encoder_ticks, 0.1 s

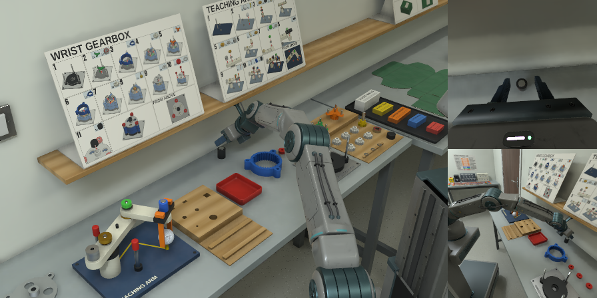R joints 100 62 16 51 21 33 -52, 96 -822 77, 36 -61 -71, -86 -51 0, 52. Torso joints 431. Base. Camera 473 632 989, -21 -82 -54, -97 25 0
3191,2750,2235,2633,2289,2422,1452,52,431,0,0,2048

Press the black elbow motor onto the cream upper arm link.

3177,2768,2225,2591,2285,2437,1467,52,431,0,0,2048
